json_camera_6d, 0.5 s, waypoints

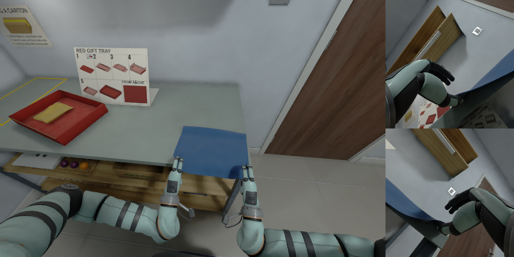R 187 160 539, 13 -42 90, 3 -90 -43, 33, tips 13 15 105, 18 61 105, 4 60 105. L -47 138 567, 13 -42 90, -2 90 43, 35, tips 13 -13 105, 18 -60 105, 4 -61 105. Base. Head 8 36. Camera 1312, -3 -68 -73
{"right": {"position": [0.187, 0.160, 0.539], "rotation": [-0.991, -0.080, 0.108, 0.027, -0.905, -0.425], "gripper": 0.033, "thumb": [0.013, 0.015, 0.105], "index": [0.018, 0.061, 0.105], "middle": [0.004, 0.060, 0.105]}, "left": {"position": [-0.047, 0.138, 0.567], "rotation": [0.991, 0.079, -0.109, -0.025, 0.903, 0.429], "gripper": 0.035, "thumb": [0.013, -0.013, 0.105], "index": [0.018, -0.060, 0.105], "middle": [0.004, -0.061, 0.105]}, "base": [0.000, 0.000, 0.000], "head": [0.138, 0.629]}

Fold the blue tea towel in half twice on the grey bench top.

{"right": {"position": [0.187, 0.160, 0.539], "rotation": [-0.991, -0.081, 0.107, 0.029, -0.908, -0.418], "gripper": 0.016, "thumb": [0.012, 0.023, 0.105], "index": [0.018, 0.051, 0.105], "middle": [0.004, 0.051, 0.105]}, "left": {"position": [-0.046, 0.139, 0.567], "rotation": [0.991, 0.079, -0.109, -0.025, 0.903, 0.429], "gripper": 0.018, "thumb": [0.013, -0.022, 0.105], "index": [0.018, -0.051, 0.105], "middle": [0.004, -0.051, 0.105]}, "base": [0.000, 0.000, 0.000], "head": [0.138, 0.629]}
